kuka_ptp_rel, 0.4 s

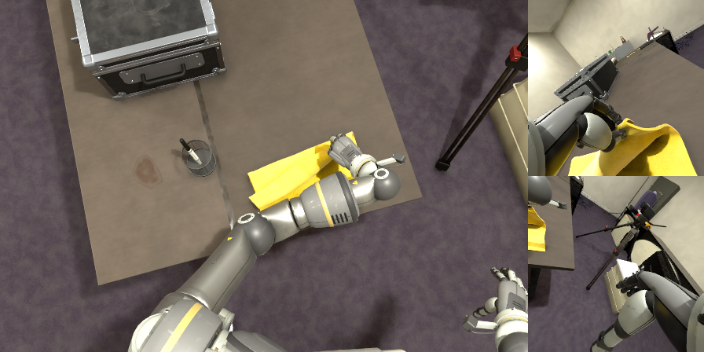R joints 121 84 -81 132 -120 66 -126, 632 -305 254, 0 0 -100, 100 0 0, 81, tips 13 -10 103, 18 89 104, 3 89 105, -11 90 102, -24 88 86. L joints 87 1 -47 67 -21 -110 101, 807 105 107, 20 21 -96, -29 -92 -26, 0, tips 17 -36 102, 21 -51 106, 5 -46 104, -8 -36 47, -18 -35 43. Torso joints 82. Camera 451 115 1181, 17 11 -98, 50 -87 -1

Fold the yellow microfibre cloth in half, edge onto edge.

R: PTP_REL {A1 -0.13, A2 -0.11, A3 -0.11, A4 -0.07, A5 -0.13, A6 -0.04, A7 0.07}
L: PTP_REL {A1 -0.73, A2 -2.14, A3 -9.34, A4 -4.42, A5 -0.13, A6 6.17, A7 -1.34}
L: SET_index({index_x 0.0, index_y 1.2, index_z -0.5})
L: SET_middle({middle_x -0.4, middle_y 1.5, middle_z -0.3})
